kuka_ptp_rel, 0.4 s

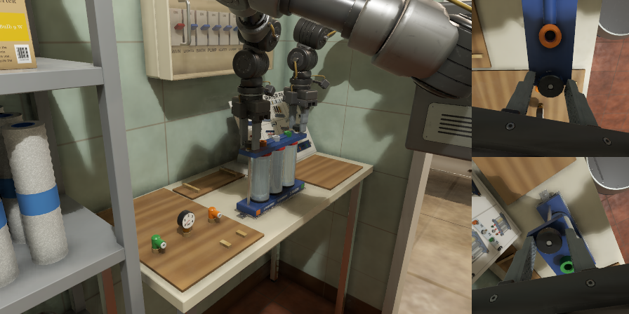R joints 110 6 -114 99 -66 17 111, 503 -57 208, 0 0 -100, -94 33 0, 41. L joints 114 22 -122 107 -62 16 -113, 511 185 208, -1 0 -100, -96 26 1, 41. Torso joints 756. Base. Camera -16 883 481, 60 -73 -34, -77 -64 1

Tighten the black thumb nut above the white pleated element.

R: PTP_REL {A1 3.68, A2 -1.72, A3 -6.10, A4 0.83, A5 6.98, A6 2.42, A7 -45.20}
L: PTP_REL {A1 -2.79, A2 1.48, A3 4.98, A4 -0.27, A5 -4.86, A6 -1.61, A7 45.49}
